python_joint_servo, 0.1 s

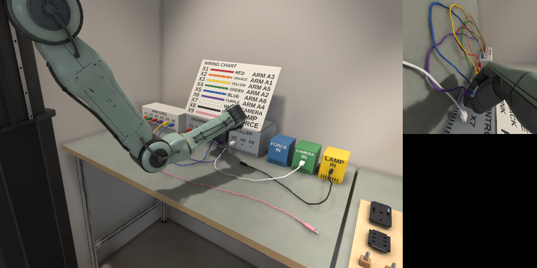R joints -53 26 80 50 -81 -120, 334 618 60, 21 66 -72, -95 31 1, 3, tips 20 42 147, 21 72 149, 8 54 76, -14 52 68. Torso joints 662. Base. Camera 514 -430 493, -24 90 -36, 96 27 4
arm.servo_j([-0.931, 0.451, 1.403, 0.870, -1.407, -2.099])
arm.gripper.move(0.003)
arm.move_thumb(0.020, 0.042, 0.147)
arm.move_index(0.021, 0.072, 0.149)
arm.move_middle(0.008, 0.054, 0.076)
arm.move_ring(-0.014, 0.052, 0.068)
torso.move(0.662)
base.move(0.000, 0.000, 0.000)

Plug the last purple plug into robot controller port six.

arm.servo_j([-0.929, 0.460, 1.373, 0.892, -1.378, -2.099])
arm.gripper.move(0.000)
arm.move_thumb(0.021, 0.053, 0.143)
arm.move_index(0.023, 0.059, 0.145)
arm.move_middle(0.008, 0.053, 0.076)
